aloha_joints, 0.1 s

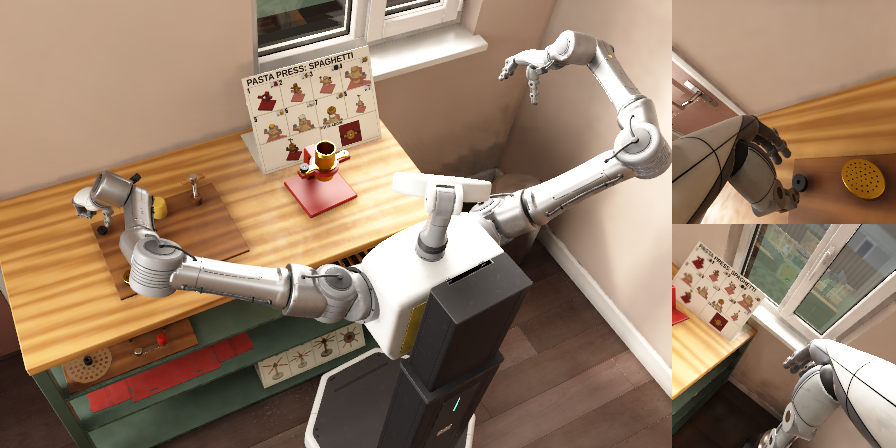R joints 42 147 -51 101 -31 55 154, 384 -543 348, 0 0 -100, 100 0 0, 104, tips 9 -10 133, 25 112 135, 7 113 135, -11 113 131. L joints 92 83 -110 87 72 -44 65, 712 594 74, 0 0 -100, -87 -49 0, 43, tips 14 -21 134, 26 -81 136, 6 -80 135, -11 -44 71. Torso joints 580. Base. Camera -575 711 1554, 51 -36 -78, -51 -86 6
[1.606, 1.455, -1.920, 1.525, 1.265, -0.769, 1.141, 0.42, 0.014, -0.021, 0.134, 0.026, -0.081, 0.136, 0.006, -0.080, 0.135, -0.011, -0.044, 0.071, 0.726, 2.563, -0.884, 1.767, -0.539, 0.960, 2.695, 1.00, 0.009, -0.010, 0.133, 0.025, 0.112, 0.135, 0.007, 0.113, 0.135, -0.011, 0.113, 0.131, 0.580, 0.000, 0.000, 0.000]

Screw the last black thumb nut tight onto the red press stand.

[1.548, 1.438, -1.920, 1.519, 1.214, -0.725, 1.191, 0.42, 0.014, -0.021, 0.134, 0.026, -0.081, 0.136, 0.006, -0.080, 0.135, -0.011, -0.044, 0.071, 0.725, 2.563, -0.884, 1.767, -0.539, 0.960, 2.696, 1.00, 0.009, -0.010, 0.133, 0.025, 0.112, 0.135, 0.007, 0.113, 0.135, -0.011, 0.113, 0.131, 0.580, 0.000, 0.000, 0.000]
